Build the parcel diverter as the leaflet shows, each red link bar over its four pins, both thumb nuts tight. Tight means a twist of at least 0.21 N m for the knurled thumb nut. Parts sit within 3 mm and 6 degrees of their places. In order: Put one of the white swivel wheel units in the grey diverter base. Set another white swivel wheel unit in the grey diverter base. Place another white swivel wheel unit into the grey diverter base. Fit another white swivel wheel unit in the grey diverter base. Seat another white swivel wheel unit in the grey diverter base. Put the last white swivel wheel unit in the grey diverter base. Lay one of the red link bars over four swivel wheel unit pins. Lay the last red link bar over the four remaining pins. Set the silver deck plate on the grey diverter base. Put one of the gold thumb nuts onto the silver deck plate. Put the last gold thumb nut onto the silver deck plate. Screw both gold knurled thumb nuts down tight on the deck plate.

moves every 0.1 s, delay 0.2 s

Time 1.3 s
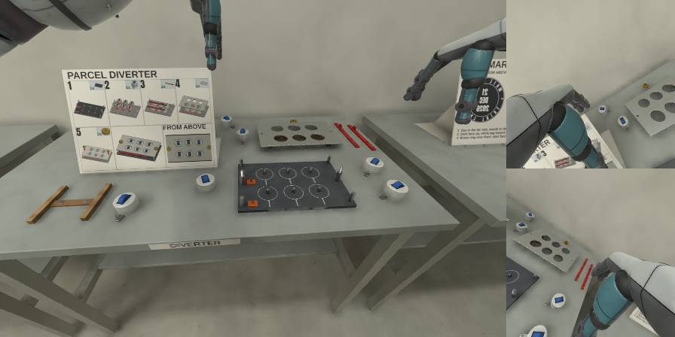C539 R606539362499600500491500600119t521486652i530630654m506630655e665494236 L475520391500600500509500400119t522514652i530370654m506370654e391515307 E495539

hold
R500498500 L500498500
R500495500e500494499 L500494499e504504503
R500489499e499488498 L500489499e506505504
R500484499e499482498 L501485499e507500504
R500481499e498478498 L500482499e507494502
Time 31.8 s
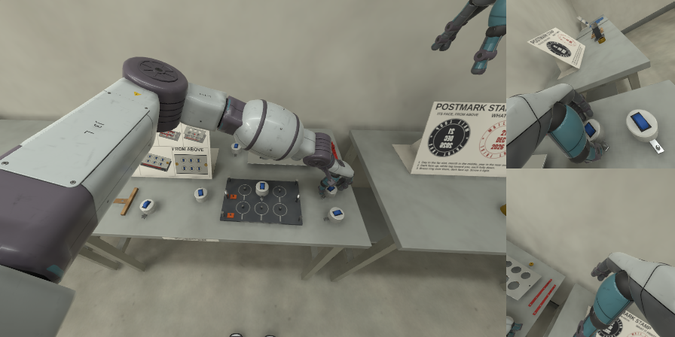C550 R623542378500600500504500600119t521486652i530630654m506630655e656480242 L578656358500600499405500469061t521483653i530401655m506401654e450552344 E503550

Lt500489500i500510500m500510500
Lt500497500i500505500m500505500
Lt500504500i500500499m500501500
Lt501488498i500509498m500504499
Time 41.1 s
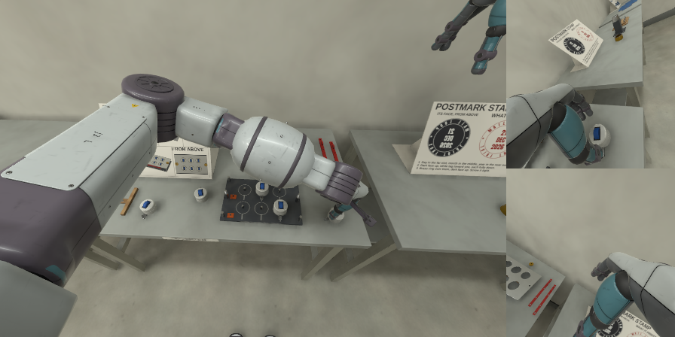C550 R623542378500600500504500600119t521486652i530630654m506630655e656480242 L576646330500600500421500438067t521486653i530398655m506398655e447559343 E503550

L501519501t500499500i500501500m500501500
L500516500
L500509500
L500504500
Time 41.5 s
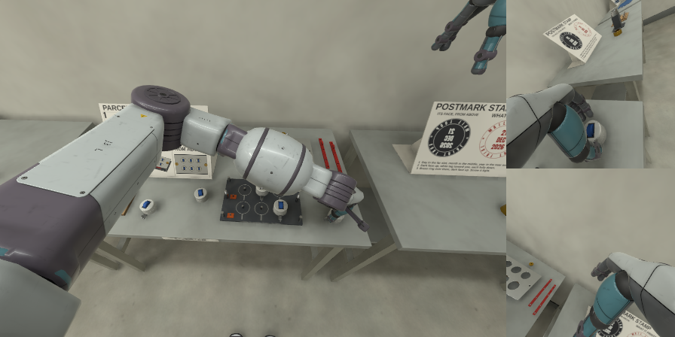C550 R623542378500600500504500600119t521486652i530630654m506630655e656480242 L577655331500600500421500438059t522481653i530402655m506401655e449564342 E503550

hold
Lt500499500i500502500m500502500
Lt500495500i500505500m500506500
Lt500492500i500509500m500509500
Lt500490500i500510500m500510500
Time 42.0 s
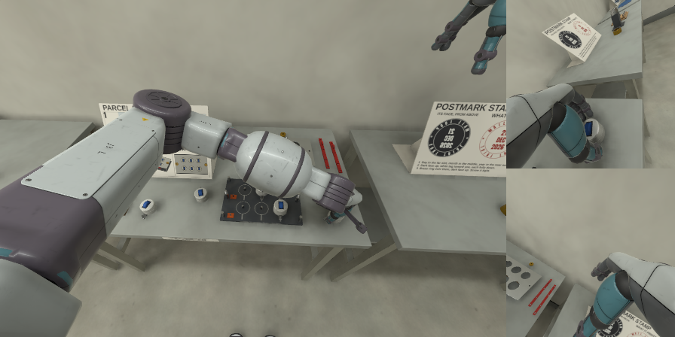C550 R623542378500600500504500600119t521486652i530630654m506630655e656480242 L577657331500600500421500438061t521483653i530401655m506401655e449566342 E503550

Lt500491500i500505500m500506500
Lt500501500i500501500m500502500
Lt501489498i500509498m500504498
Lt502475494i500518496m500509497
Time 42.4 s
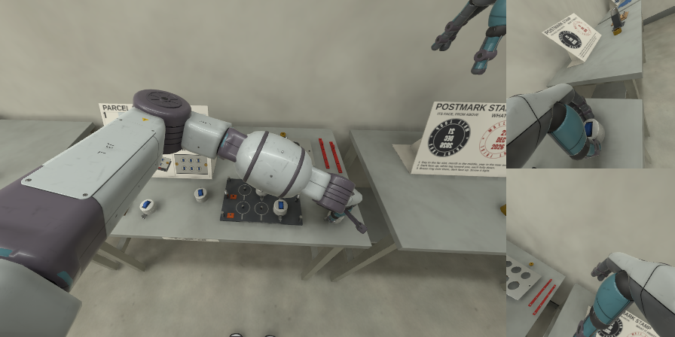C550 R623542378500600500504500600119t521486652i530630654m506630655e656480242 L577657331500600500421500438044t521475654i530410655m506410655e449566342 E503550

Lt503465490i500523494m500512496
Lt503467490
Lt504466490i499523493m501513496
Lt503469491i499522494m501512497
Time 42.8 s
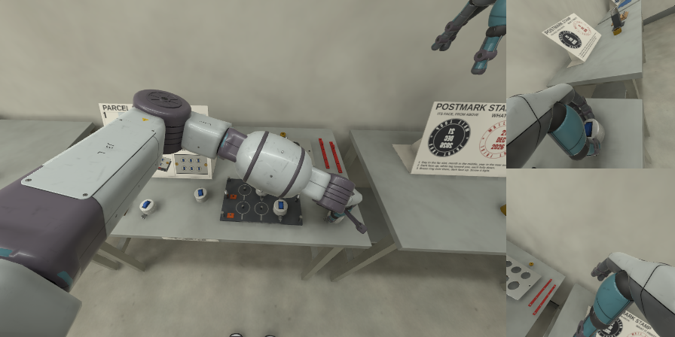C550 R623542378500600500504500600119t521486652i530630654m506630655e656480242 L577657331500600500421500438041t521473653i530412655m505412654e449566342 E503550

Lt503471492i499521495
L500498500t503474493i499519495m501510497
L500488500t503476494i499517496
L500476500t503478495i499516496m500509497e499482504
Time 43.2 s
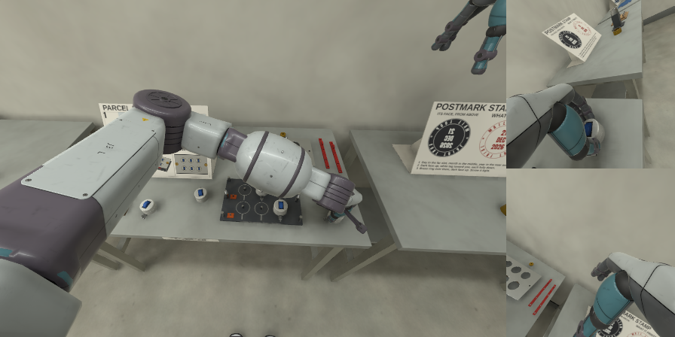C550 R623542378500600500504500600119t521486652i530630654m506630655e656480242 L577657331500600500421500438041t521473653i530412655m506412655e449566342 E503550

L497462501500499500500i499515497m500508498e496472505
L491454501499496500500t502479496e491469505
L474461503499487500500e479479503
L455476505500477501500t502480496i500514497e469493500
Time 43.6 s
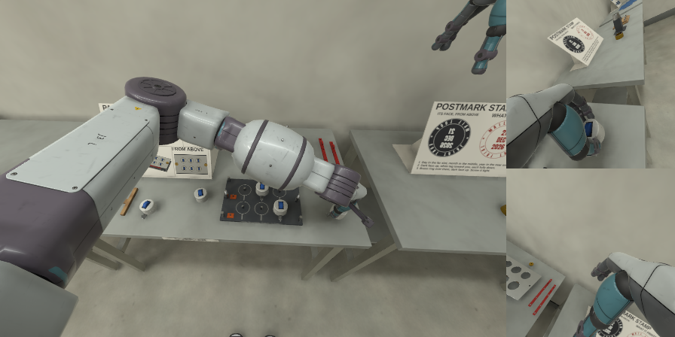C550 R623542378500600500504500600119t521486652i530630654m506630655e656480242 L576645331500600500422500437041t522474653i530412655m505412655e448560343 E503550

L442490507500471501500t502480496m501507498e463505497
L439496508500469501500t502481496i499513497e463508495
L438501507500468501500i499512497m501506498e465510494
L439501507500467501500e467509493
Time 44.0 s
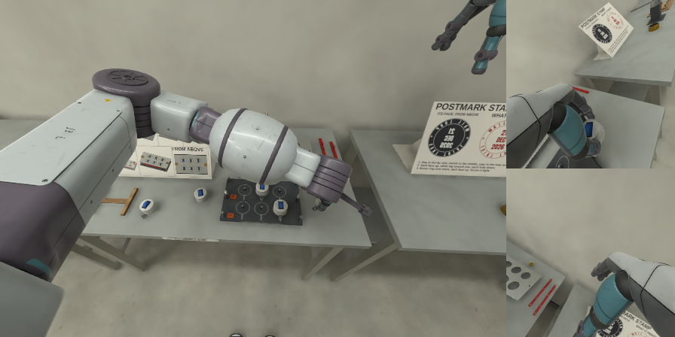C550 R623542378499600501504499600119t521486652i530630654m506630655e656480242 L557636333500600500446500416041t521474653i530413655m506412655e436556343 E503550

L439501507500467501500e468509492
L438501507500467502500e469510491
L437501508500468502500t502479496i499514497m500507498e468510490
L440504508500469502500e469511489
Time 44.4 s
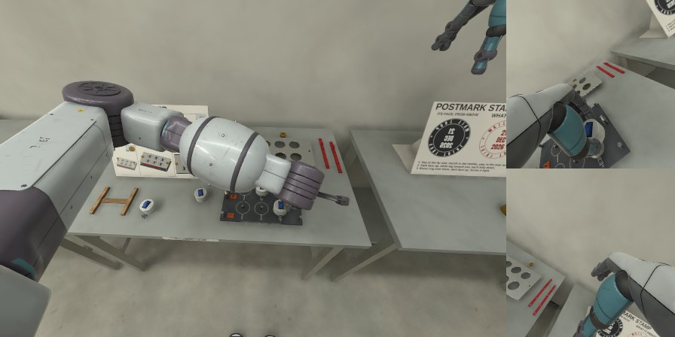C550 R623542378499600501504499600119t521486652i530630654m506630655e656480242 L532636336502600500489500401041t521474653i530412655m506412655e420560340 E503550

L454515506500476502500e478515489
L470527504500484502500e488519491
L486530501500492502500e497518494
L496524500e501513497
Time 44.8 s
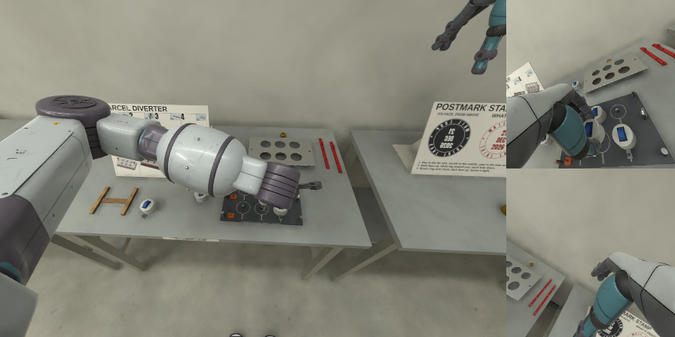C550 R623542378500600501504499600119t521486652i530630654m506630655e656480242 L511639339501600500527499404041t521474653i530412655m505412655e408565335 E503550

L501511500e503505500
L500505500
Lt502480496i500513497
hold
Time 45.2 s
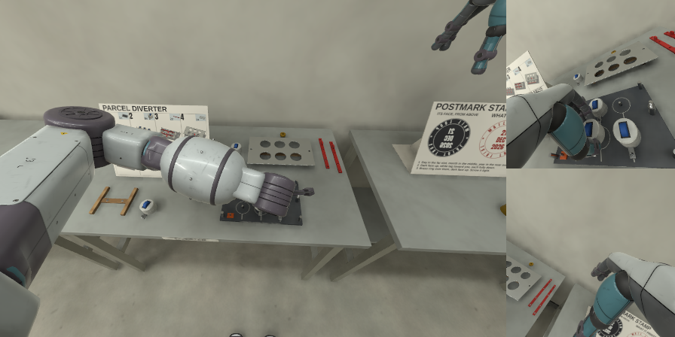C550 R623543378500600500504500600119t521486652i530630654m506630655e655480242 L508647339500600500531500405041t521474653i530412655m505412655e406570333 E503550

hold
L501502499500498500500
L501504499500496500500
L502506499500496500500
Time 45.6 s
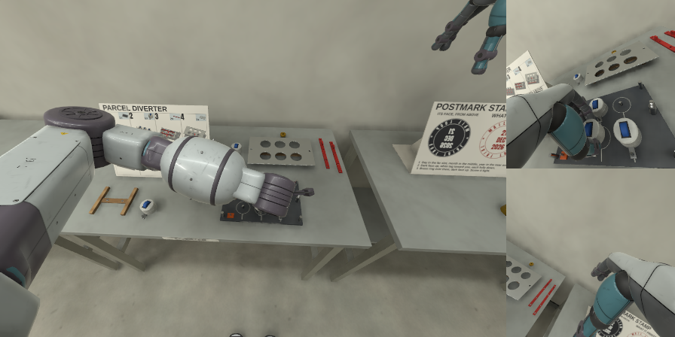C550 R623542378500600500504500600119t521486652i530630654m506630655e656480242 L508648339500600500532500405041t521474653i530412655m505412655e407570333 E503550

L501506500
L500505500500499500500
L500505500
L500506500
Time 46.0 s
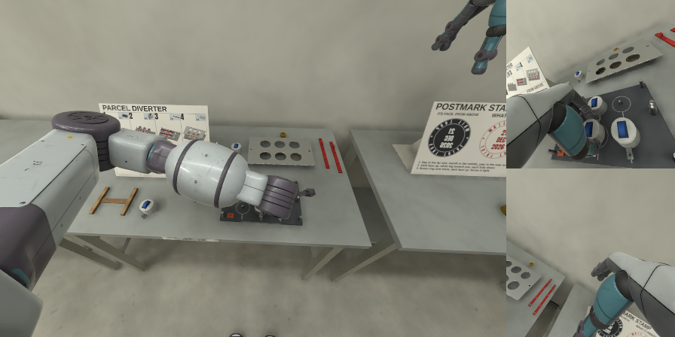C550 R623542378500600500504500600119t521486652i530630654m506630655e656480242 L509650339500600500536500407041t521474653i530412655m505412655e408573333 E503550

L500506500
L500506500
L500506500
L500505499
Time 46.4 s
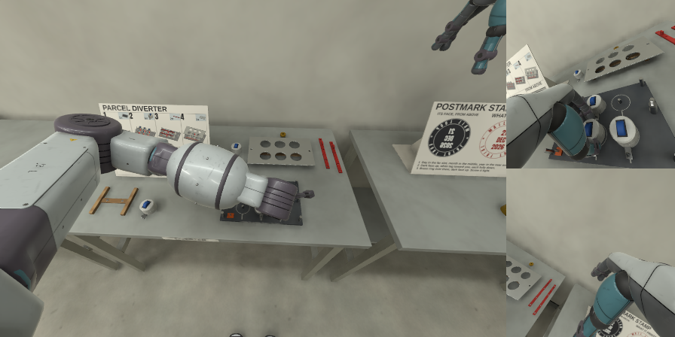C550 R623542378500600500504500600119t521486652i530630654m506630655e656480242 L509652339500600500536500407041t521474653i530412655m505412655e408574333 E503550

hold
L500500500
hold
hold
hold
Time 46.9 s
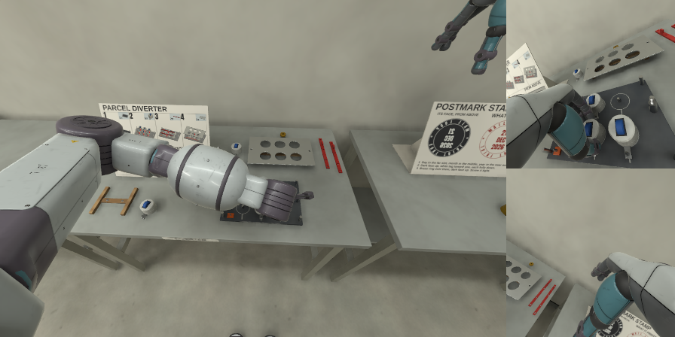C550 R623542378500600500504500600119t521486652i530630654m506630655e656480242 L509654339500600500536500407041t521474653i530412655m505412655e408575332 E503550

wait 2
Lt501486498i499509498m501505499
Lt500496500i500503500m500501500
Lt500501500i500499500m500499500
hold
Li500499500m500499500
Lt500501500i500499500m500499500
Lt500503500i500497500m500497500
Lt500507500i500492500m500492500
Lt500505500i500494500m500494500
Lt500501500
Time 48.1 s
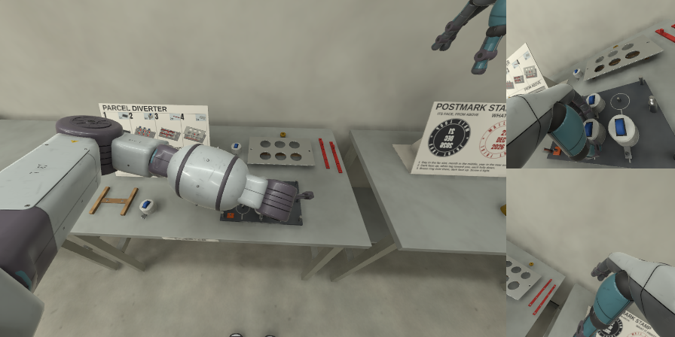C550 R623542378500600500504500600119t521486652i530630654m506630655e656480242 L509654339500600500536500407049t521478654i530409655m505408655e408575332 E503550

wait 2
L500498500
L500488500
L499476501t500501500i499499500m500499500
L498464505t500504500i499496500m500496500e494480504
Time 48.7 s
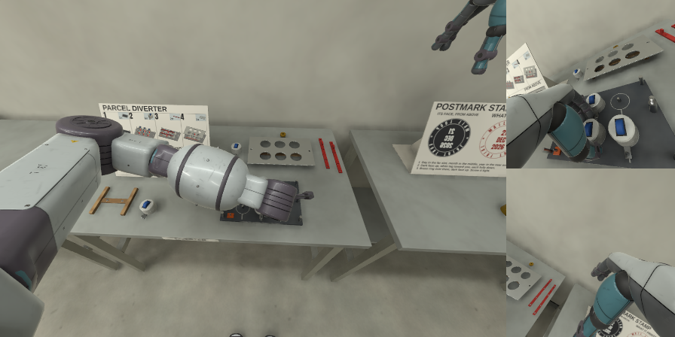C550 R623542378500600500504500600119t521486652i530630654m506630655e656480242 L509653339500600500536500407057t521481654i530404655m505404655e408575332 E503550

L495460513500501500500t500505500i500494500m500494500e489473503
L489470531500503500500e480472499
L482485546500504500500e472476494
L479496555499504500500e471482492
